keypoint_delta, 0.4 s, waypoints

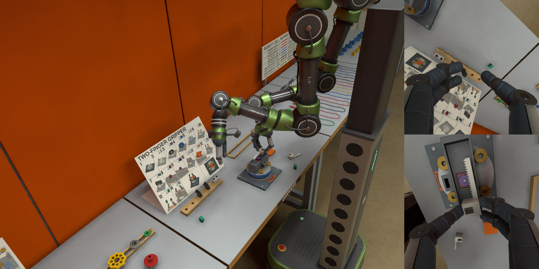R 204 945 1235, -5 100 -2, -71 -2 71, 21, tips 0 -19 146, 12 18 146, -12 19 146. L -3 802 1011, 0 100 0, -16 0 -99, 27, tips 0 23 146, 12 -21 147, -12 -22 146. Base. Camera 1883, -6 56 83, 99 10 0

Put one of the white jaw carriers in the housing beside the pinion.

R500511500489499511511500489t500505498i500496499m500496499 L500500500499500496501500505t500500500i500501500m500500500 B500500500
